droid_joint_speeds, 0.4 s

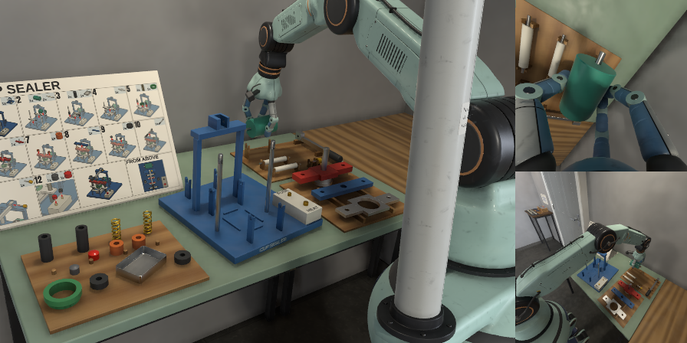R joints 13 56 53 5 51 -12, 693 -148 114, 22 -1 -98, 97 -5 22, 30, tips 0 -54 146, 5 5 145, -6 5 146. Torso joints 280. Base. Camera -324 650 571, 71 -57 -43, -60 -80 7

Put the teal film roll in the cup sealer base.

[-0.11, -0.10, 0.15, -0.04, 0.15, 0.08, 0.79, 0.000, -0.003, -0.001, 0.002, -0.001, 0.002, -0.003, -0.001, 0.000, 0.000, 0.000, 0.000, 0.000]
